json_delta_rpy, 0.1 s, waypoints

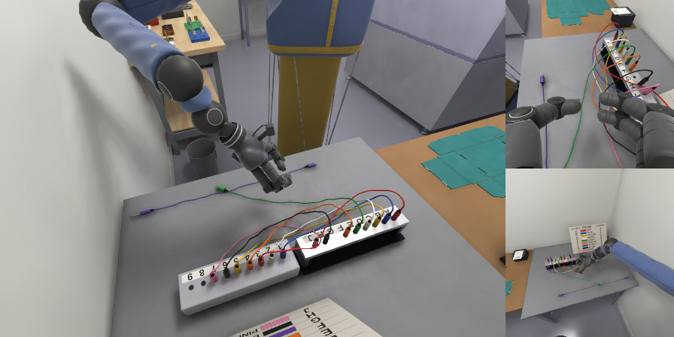R 729 -57 169, -11 66 -74, 98 19 2, 25, tips 0 -24 158, 15 23 160, -15 23 160. Base. Camera 1154 -41 652, -66 -17 -73, -19 98 -5

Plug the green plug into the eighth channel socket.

{"arm": {"position": {"x": -8.4, "y": -47.5, "z": -19.9}, "rotation": {"roll": -12.8, "pitch": -1.6, "yaw": -5.8}, "grip": 0.17, "thumb": {"thumb_x": 0.0, "thumb_y": 0.1, "thumb_z": 0.0}, "index": {"index_x": 0.0, "index_y": -0.1, "index_z": 0.1}, "middle": {"middle_x": 0.0, "middle_y": 0.7, "middle_z": 0.0}}}
